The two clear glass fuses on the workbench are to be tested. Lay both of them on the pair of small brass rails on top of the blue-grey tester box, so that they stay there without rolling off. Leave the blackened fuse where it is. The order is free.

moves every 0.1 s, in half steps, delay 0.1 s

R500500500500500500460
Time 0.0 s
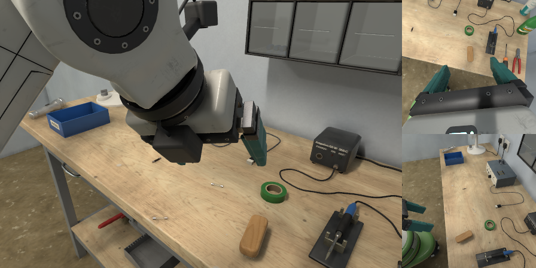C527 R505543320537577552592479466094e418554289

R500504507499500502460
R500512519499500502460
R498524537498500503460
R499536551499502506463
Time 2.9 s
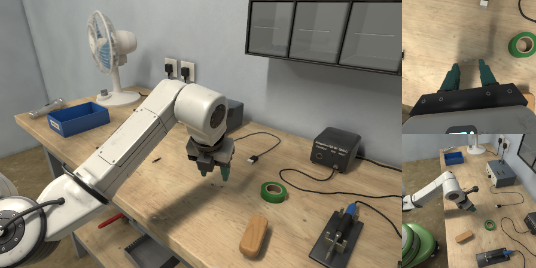C527 R509597384515590541594500465045e432577320

R509532520e501506510
R506524513
R503518507
R500516504
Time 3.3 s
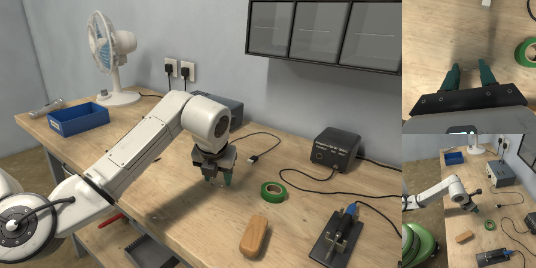C527 R511603388515590541594500465045e432578324

hold
hold
hold
R501498498500498500483
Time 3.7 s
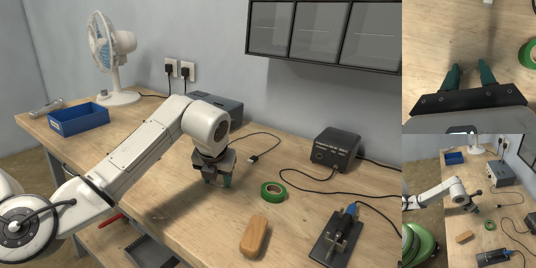C527 R511606389515590541594500465045e432580324

hold
hold
hold
hold
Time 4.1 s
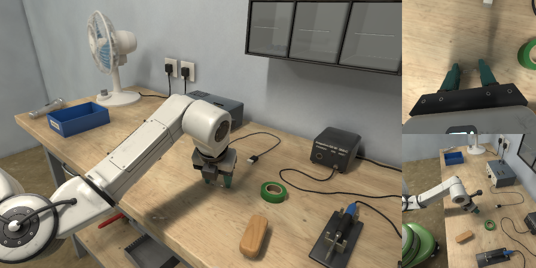C527 R511605389515590541594500466042e432579324

R500500500
R500500500500500500493
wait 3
R499486502
R498470503501502498500
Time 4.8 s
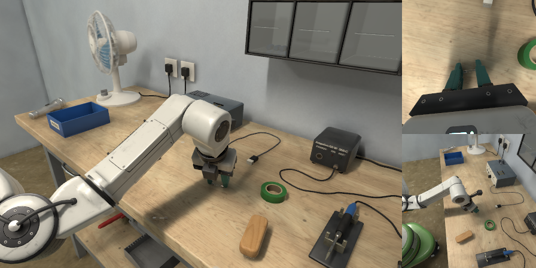C527 R511605389515590541594500466031e432579324

R496450514501504498500
R494440529500508500500e517476506
R490434553502510501500e524470515
R488434568503512499500e523488543
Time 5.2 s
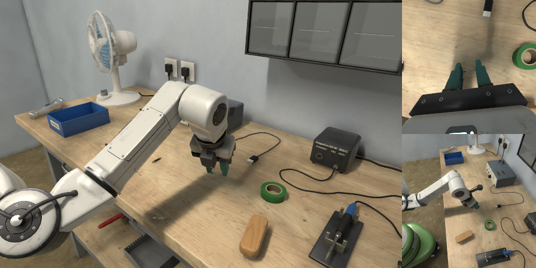C527 R511596392517590541593500463031e434576325

R490440581504512498500e516528599
R488450582504512498500e505550642
R489462585503512499500e497544659
R490464588501514498500e492524656
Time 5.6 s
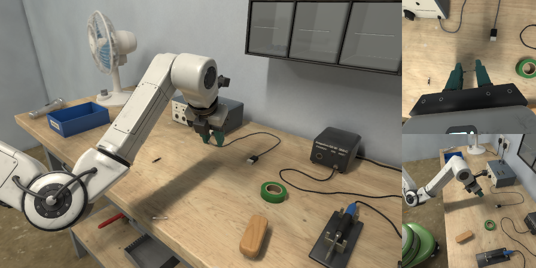C527 R508583408521588542589500455031e437579343

R488468594501514498500e488508648
R489470597501514498500e482496638
R491474598501514498500e479486628
R494476600501514498500e474478621
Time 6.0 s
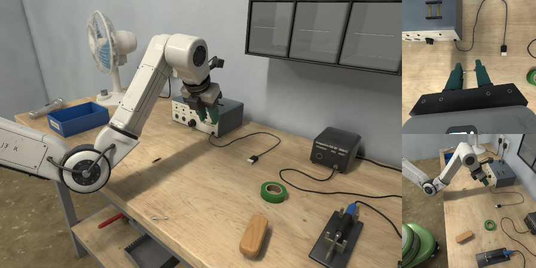C527 R506576428525587541585501447031e435582374

R497478599502514497500e469472613
R498480600502512497500e466466606
R502484591500512496500e469462591
R507488580500510496500e472462575
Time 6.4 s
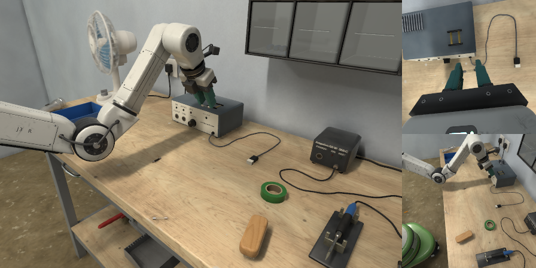C527 R505571449530587540579501439031e429576398

R511492559501508498500e480468551
R512498538501506498500e489476533
R509500520e494488517
hold
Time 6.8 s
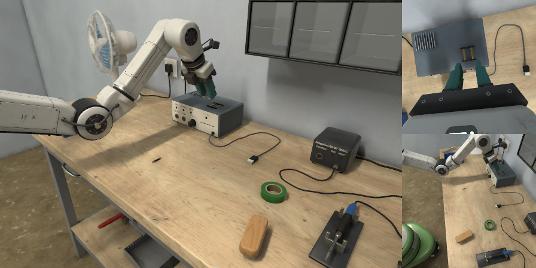C527 R507570462533586539575500434031e425569410

hold
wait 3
R501498498
hold
R501498498
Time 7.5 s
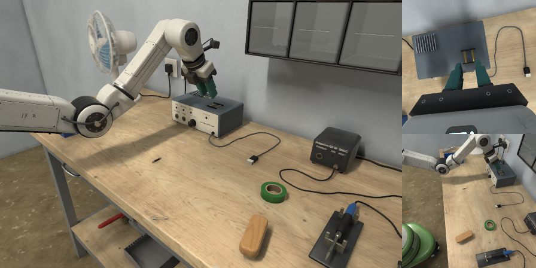C527 R507570463534586539575500434031e425568411

hold
hold
R509502508e496490510
R517506518e493478519
R522514528e495470523
